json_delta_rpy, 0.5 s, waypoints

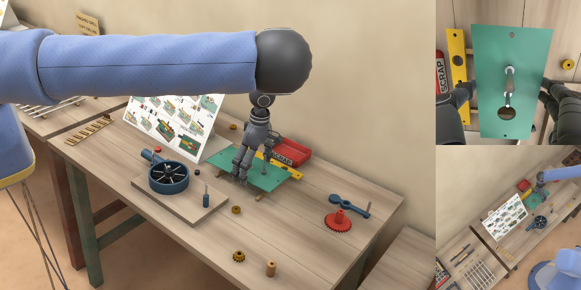R 761 -345 63, 0 1 -100, -99 -15 0, 121, tips 0 -73 177, 15 71 178, -15 71 179. Base. Camera -60 -1086 889, 55 62 -56, 76 -65 4

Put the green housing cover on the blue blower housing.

{"arm": {"position": {"x": -23.2, "y": 0.7, "z": 51.6}, "rotation": {"roll": 1.7, "pitch": 0.0, "yaw": -0.3}, "grip": 0.70, "thumb": {"thumb_x": 0.0, "thumb_y": 30.2, "thumb_z": 0.4}, "index": {"index_x": 0.0, "index_y": -23.1, "index_z": 1.2}, "middle": {"middle_x": 0.0, "middle_y": -23.4, "middle_z": 1.1}}}
